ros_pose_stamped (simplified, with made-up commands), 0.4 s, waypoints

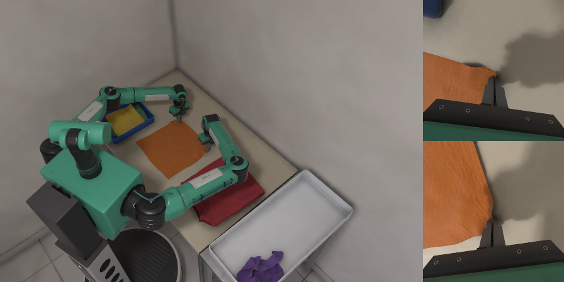R 658 -122 13, -9 4 -100, 88 -46 -10, 2. L 738 129 13, -10 3 -99, 96 -28 -10, 2. Base. Camera -299 -748 1543, 52 33 -79, 53 -85 0
right_pose: {position: {x: 0.6580, y: -0.1216, z: 0.0131}, orientation: {x: -0.855, y: -0.516, z: 0.026, w: 0.041}}
right_gripper: {position: 0.0017}
left_pose: {position: {x: 0.7379, y: 0.1294, z: 0.0131}, orientation: {x: -0.799, y: -0.600, z: 0.032, w: 0.041}}
left_gripper: {position: 0.0017}
base: {forward: 0.0000, left: 0.0000, turn_left: 0.000}

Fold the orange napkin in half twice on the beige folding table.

right_pose: {position: {x: 0.6575, y: -0.1214, z: 0.0140}, orientation: {x: -0.853, y: -0.520, z: 0.024, w: 0.038}}
right_gripper: {position: 0.0010}
left_pose: {position: {x: 0.7377, y: 0.1298, z: 0.0140}, orientation: {x: -0.798, y: -0.600, z: 0.030, w: 0.037}}
left_gripper: {position: 0.0013}
base: {forward: 0.0001, left: 0.0000, turn_left: 0.000}
